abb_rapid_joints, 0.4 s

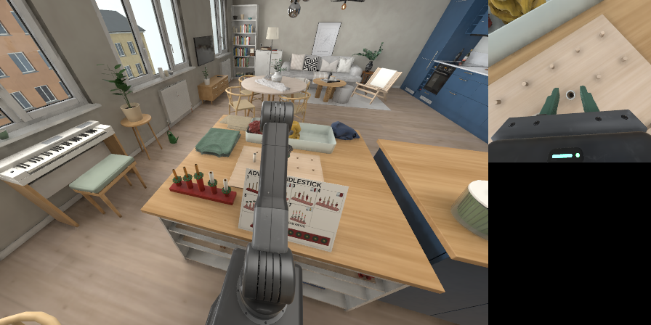R joints -8 62 65 -37 31 -115, 803 -22 108, 46 -25 -85, -48 -88 0, 40. Torso joints 544. Base. Head 15 40. Camera -85 22 755, 74 19 -65, 25 -97 0
MoveAbsJ [-7.7,62.3,65.4,-37.2,30.9,-115.1], vmax, fine, tool0;
g_MoveTo 40.2;
Set_torso [543.7];
Set_base [0.0,0.0,0.0];
Set_head [14.7,40.1];

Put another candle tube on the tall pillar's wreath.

MoveAbsJ [-7.6,63.8,65.6,-38.9,29.6,-113.2], vmax, fine, tool0;
Set_base [-0.1,0.0,0.0];
Set_head [14.5,40.1];
